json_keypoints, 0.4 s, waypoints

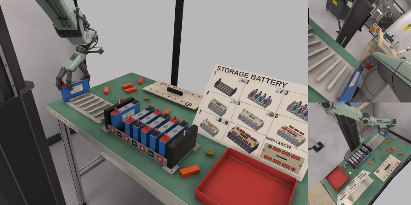R -157 514 946, -6 5 -100, -46 -89 -1, 115, tips 19 -16 145, 28 98 152, 4 145 141, -17 121 146. Base. Camera 418 -408 1414, -15 86 -49, 98 18 2
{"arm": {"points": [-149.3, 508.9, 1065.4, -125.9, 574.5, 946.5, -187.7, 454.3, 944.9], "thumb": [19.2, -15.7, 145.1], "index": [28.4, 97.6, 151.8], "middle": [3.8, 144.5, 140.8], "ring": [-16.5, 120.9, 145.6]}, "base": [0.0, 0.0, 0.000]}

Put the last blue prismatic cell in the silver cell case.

{"arm": {"points": [-150.5, 507.2, 1064.6, -129.8, 565.8, 945.0, -187.4, 457.4, 944.9], "thumb": [20.5, 7.4, 148.7], "index": [26.4, 95.6, 150.8], "middle": [5.7, 115.8, 146.7], "ring": [-16.4, 120.3, 145.7]}, "base": [-0.1, 0.0, 0.001]}
